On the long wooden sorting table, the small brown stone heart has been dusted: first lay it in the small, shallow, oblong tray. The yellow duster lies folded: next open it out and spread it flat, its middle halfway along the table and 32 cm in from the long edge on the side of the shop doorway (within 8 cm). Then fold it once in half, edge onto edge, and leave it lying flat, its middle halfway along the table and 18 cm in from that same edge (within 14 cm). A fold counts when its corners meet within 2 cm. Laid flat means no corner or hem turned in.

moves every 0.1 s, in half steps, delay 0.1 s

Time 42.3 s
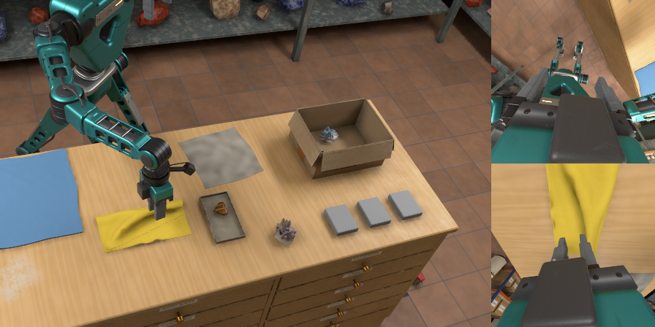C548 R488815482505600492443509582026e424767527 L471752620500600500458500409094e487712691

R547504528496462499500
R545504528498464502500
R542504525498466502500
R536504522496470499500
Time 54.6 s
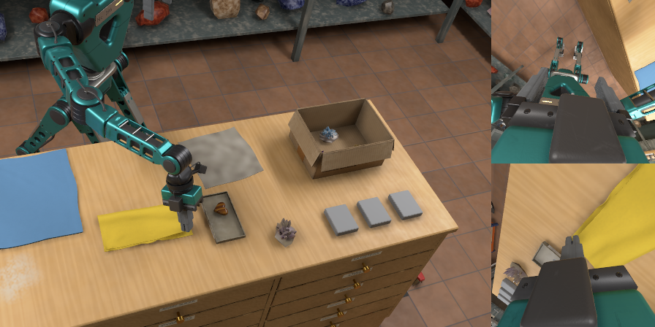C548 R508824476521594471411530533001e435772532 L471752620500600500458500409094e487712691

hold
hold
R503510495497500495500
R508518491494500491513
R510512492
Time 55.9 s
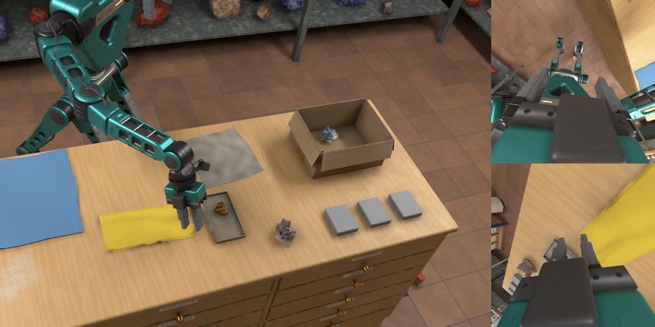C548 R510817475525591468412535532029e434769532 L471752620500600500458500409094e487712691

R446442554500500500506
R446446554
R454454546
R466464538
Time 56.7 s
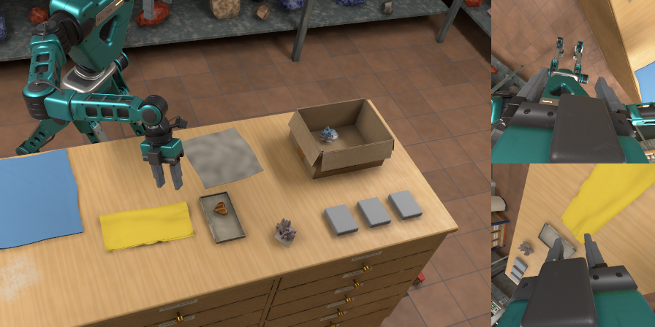C548 R493798491525591467412536532042e409762524 L471752620500600500458500409094e487712691

hold
hold
hold
R510522490505502497488
R523544478510506492471
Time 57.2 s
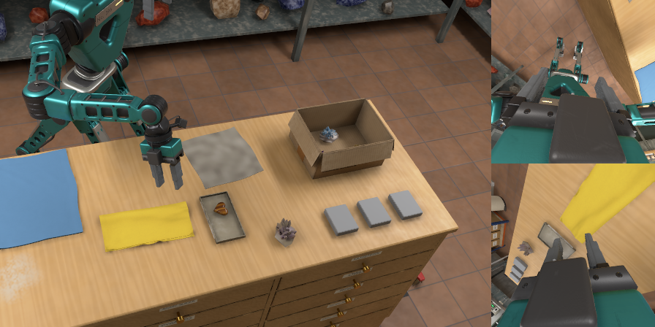C548 R493797491525591468412536532045e409762524 L471752620500600500458500409094e487712691

R531560469512506490500
R533564466513506488461
R531560468513508486500
R528554473513506488472
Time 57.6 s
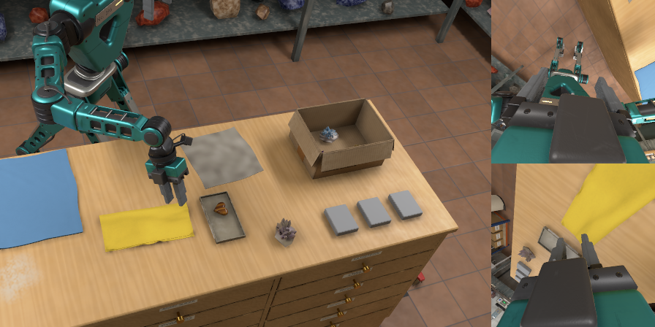C548 R499809485530592475416538539028e414767524 L471752620500600500458500409094e487712691

R523546478508504491500
R522538484
R519534487500500498500
R518534489
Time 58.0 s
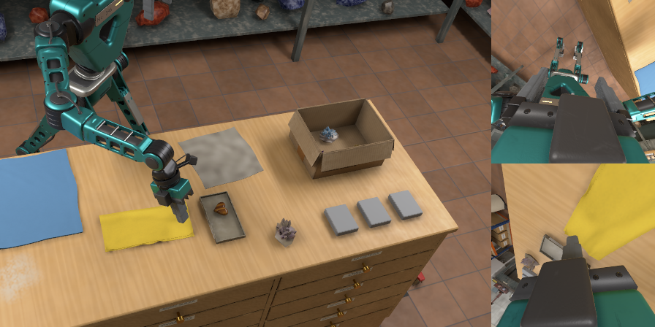C548 R505820480535592480420540545000e421772526 L471752620500600500458500409094e487712691

R518528489
R518522489
R519512487
R519506487
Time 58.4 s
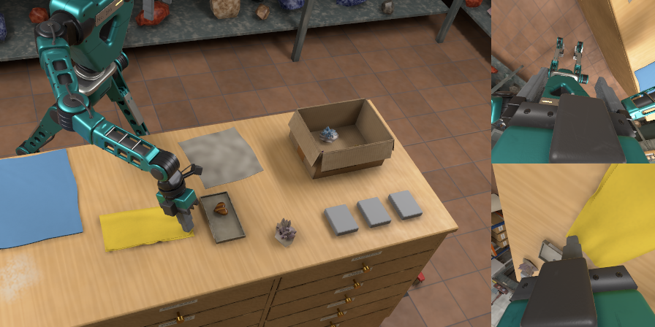C548 R509826478535592480420540545000e428775528 L471752620500600500458500409094e487712691

R516508493
R509510496
hold
R502504498
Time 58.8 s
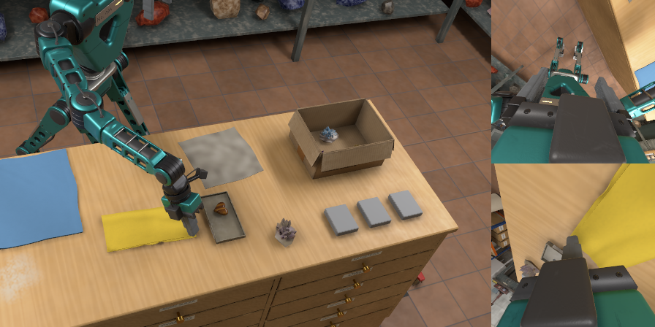C548 R512827476536591480420541545000e435776532 L471752621500600500458500409094e487712691

R502488498
R500464500500500500510
R487442512
R474432525500500500525
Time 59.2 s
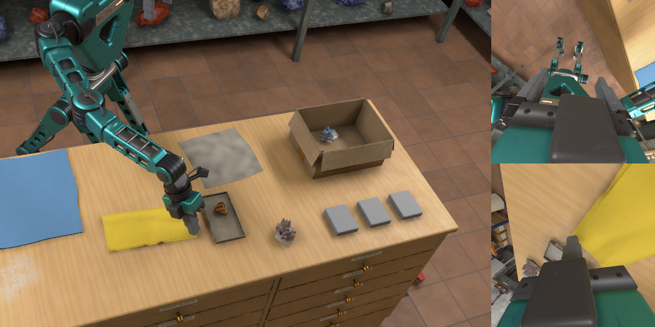C548 R513824476535591480420541545000e435774532 L471752620500600500458500409094e487712691

R459430541
R451430551502500502529
R451436551
R458444545500500500518
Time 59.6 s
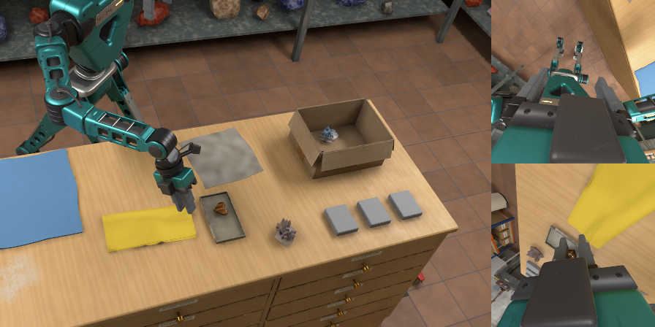C548 R505809484535591480420541545027e419767525 L471752620500600500458500409094e487712691

R466456536
R474468527
R487482514
R497494504
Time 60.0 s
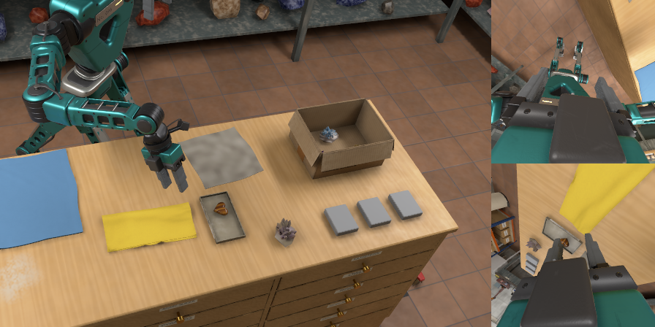C548 R497798492535591479420541544045e408765523 L471752620500600500458500409094e487712691

hold
hold
hold
hold
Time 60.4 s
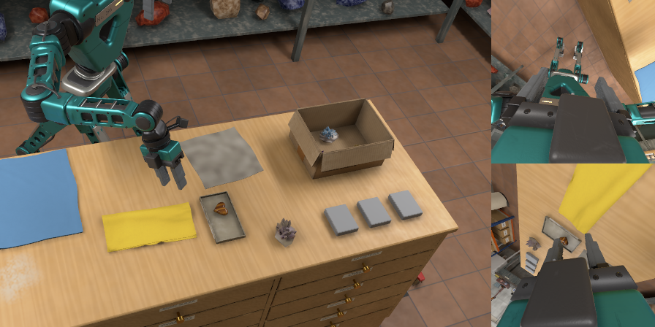C548 R496798493535591480420541545045e408764523 L471752620500600500458500409094e487712691

hold
hold
hold
hold
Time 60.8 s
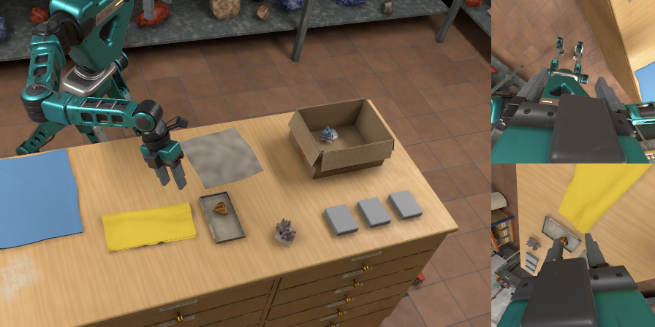C548 R496798493535591480420541545045e408764523 L471752620500600500458500409094e487712691

done
